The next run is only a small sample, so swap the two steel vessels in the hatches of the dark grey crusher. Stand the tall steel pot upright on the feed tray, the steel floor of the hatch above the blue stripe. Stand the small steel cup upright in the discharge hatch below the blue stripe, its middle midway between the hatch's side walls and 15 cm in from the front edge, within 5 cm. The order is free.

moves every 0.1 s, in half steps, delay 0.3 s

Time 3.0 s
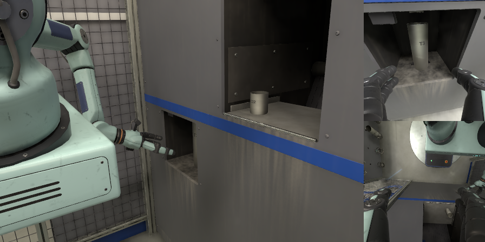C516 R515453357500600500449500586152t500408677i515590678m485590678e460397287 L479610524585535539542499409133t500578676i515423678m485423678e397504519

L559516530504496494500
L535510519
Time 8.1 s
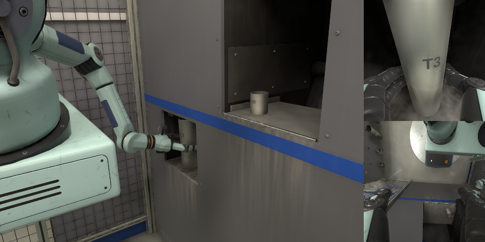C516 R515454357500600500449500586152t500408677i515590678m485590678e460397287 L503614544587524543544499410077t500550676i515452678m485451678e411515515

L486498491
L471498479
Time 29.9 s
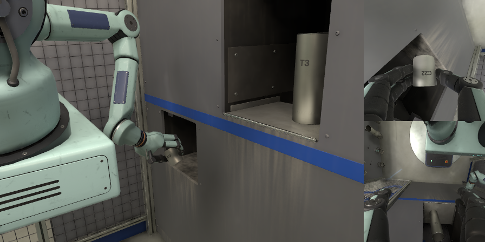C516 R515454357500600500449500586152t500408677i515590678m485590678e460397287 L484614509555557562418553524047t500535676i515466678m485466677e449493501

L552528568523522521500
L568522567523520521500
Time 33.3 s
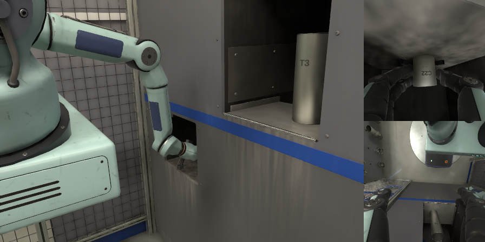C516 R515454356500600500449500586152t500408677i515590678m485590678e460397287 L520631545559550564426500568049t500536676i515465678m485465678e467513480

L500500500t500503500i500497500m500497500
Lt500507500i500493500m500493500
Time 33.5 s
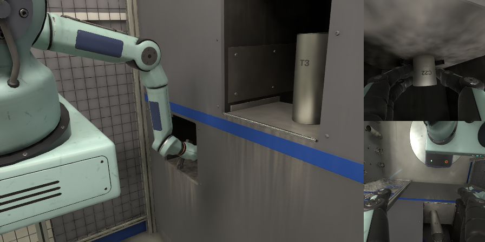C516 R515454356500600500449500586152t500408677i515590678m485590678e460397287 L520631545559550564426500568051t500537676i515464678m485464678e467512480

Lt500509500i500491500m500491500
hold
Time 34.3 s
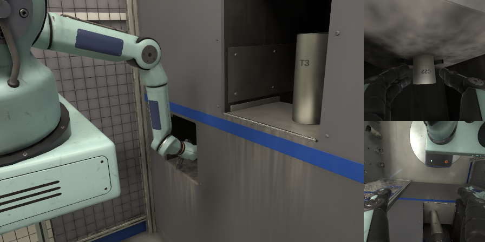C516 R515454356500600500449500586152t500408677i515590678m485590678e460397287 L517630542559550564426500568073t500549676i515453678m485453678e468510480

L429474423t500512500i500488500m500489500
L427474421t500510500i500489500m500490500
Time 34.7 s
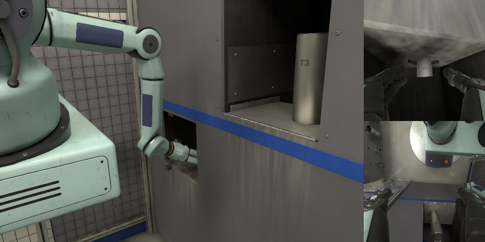C516 R515454356500600500449500586152t500408677i515590678m485590678e460397287 L505625529558550564426500568097t500560676i515441678m485441678e469502481

L444480438e492492512
L458486454e489496514
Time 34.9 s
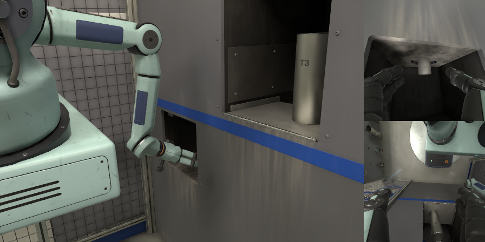C516 R515454356500600500449500586152t500408677i515590678m485590678e460397287 L495621519558551564426500568108t500566676i515435678m485436678e469500481

L471492471
L486498487
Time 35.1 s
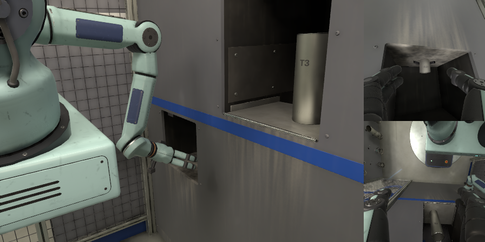C516 R515454356500600500449500586152t500408677i515590678m485590678e460397287 L491619514559550564426500568109t500566676i515435678m485435678e468499482

L496502496
hold
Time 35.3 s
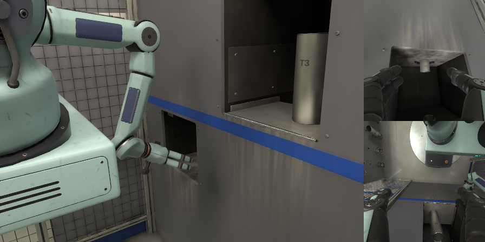C516 R515454356500600500449500586152t500408677i515590678m485590678e460397287 L488618510558550564426500568109t500566676i515435678m485435678e467499483

hold
hold
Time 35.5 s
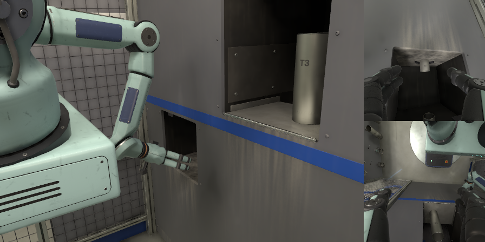C516 R515454356500600500449500586152t500408677i515590678m485590678e460397287 L487618510559550564426500568109t500566676i515435678m485435678e467500483

hold
hold
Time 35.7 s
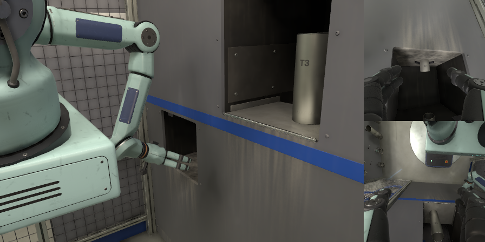C516 R515454356500600500449500586152t500408677i515590678m485590678e460397287 L487618510559550564426500568109t500566676i515435678m485435678e467500483

hold
hold
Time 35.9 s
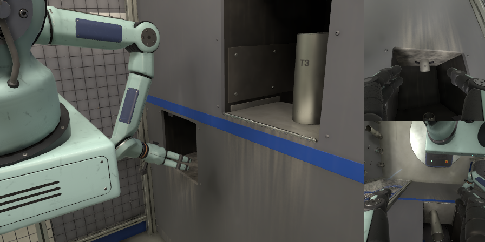C516 R515454356500600500449500586152t500408677i515590678m485590678e460397287 L487618510559550564426500568109t500566676i515435678m485435678e467500483

hold
hold
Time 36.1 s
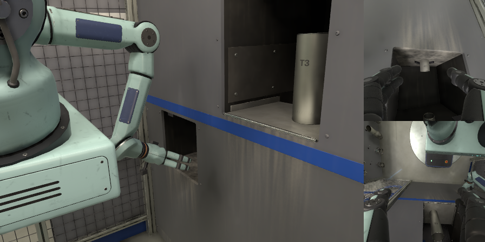C516 R515454356500600500449500586152t500408677i515590678m485590678e460397287 L487618510559550564426500568109t500566676i515435678m485435678e467500483

hold
hold
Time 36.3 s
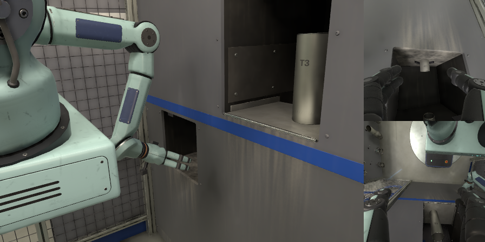C516 R515454356500600500449500586152t500408677i515590678m485590678e460397287 L487618510559550564426500568109t500566676i515435678m485435678e467500483

done
